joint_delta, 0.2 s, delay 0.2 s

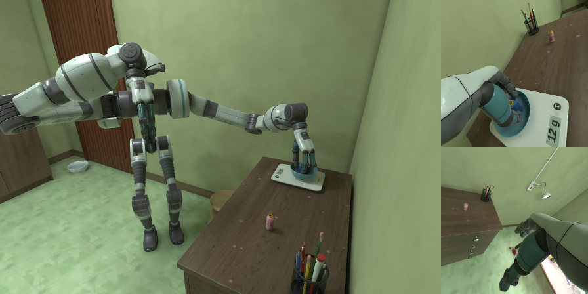R joints 137 29 -67 117 -106 108 -100, 643 16 327, 0 0 -100, 100 0 0, 119, tips 21 -14 152, 30 130 154, 6 130 155. L joints 47 66 14 99 67 -80 2, 684 645 76, 0 0 -100, -100 0 0, 40, tips 21 -28 153, 30 -88 154, 6 -88 155. Torso joints 278. Camera 1491 25 610, -87 26 -41, 29 96 -1

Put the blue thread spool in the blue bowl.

L539524485497522477509529t500516500i499484500m500484500
